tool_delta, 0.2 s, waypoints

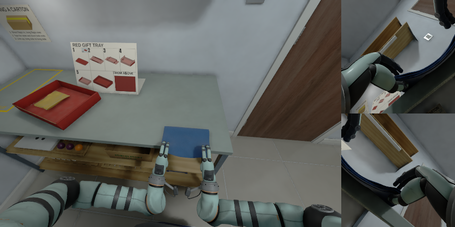R 125 504 257, 8 21 97, 2 -98 21, 23, tips 13 21 105, 18 57 106, 4 57 105. L -30 505 276, 18 22 96, -4 98 -21, 23, tips 12 -21 104, 18 -57 106, 3 -57 105. Base. Head 8 36. Camera 1312, -2 73 68, 100 3 0

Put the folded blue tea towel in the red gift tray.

R500495499501500500489t500505500i500493500m500497500 L500504500499500500489t500494500i500506500m500503500 B500500500 E498500
